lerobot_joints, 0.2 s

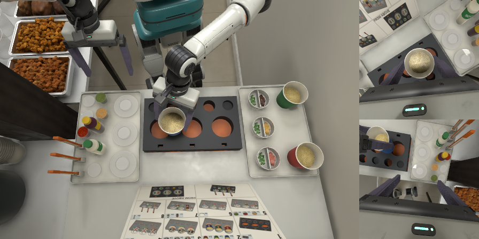R joints 139 67 -110 127 108 -96 73, 365 -291 238, 20 -6 -98, -27 -96 0, 128. L joints 100 -8 -96 58 -86 72 -154, 560 -143 140, 25 -22 -94, -64 -76 0, 95. Torso joints 358. Camera 762 -165 807, -29 7 -96, 30 95 -2
{"right_j1.pos": 138.6, "right_j2.pos": 67.1, "right_j3.pos": -110.0, "right_j4.pos": 126.6, "right_j5.pos": 108.2, "right_j6.pos": -96.3, "right_j7.pos": 73.0, "right_grip.pos": 100, "left_j1.pos": 99.8, "left_j2.pos": -8.1, "left_j3.pos": -95.5, "left_j4.pos": 57.5, "left_j5.pos": -86.5, "left_j6.pos": 71.6, "left_j7.pos": -153.6, "left_grip.pos": 74, "t1.pos": 358.1}

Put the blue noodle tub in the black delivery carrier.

{"right_j1.pos": 138.6, "right_j2.pos": 67.1, "right_j3.pos": -109.9, "right_j4.pos": 126.6, "right_j5.pos": 108.2, "right_j6.pos": -96.2, "right_j7.pos": 73.1, "right_grip.pos": 100, "left_j1.pos": 99.3, "left_j2.pos": -14.0, "left_j3.pos": -94.6, "left_j4.pos": 51.5, "left_j5.pos": -86.0, "left_j6.pos": 71.6, "left_j7.pos": -158.3, "left_grip.pos": 72, "t1.pos": 358.2}
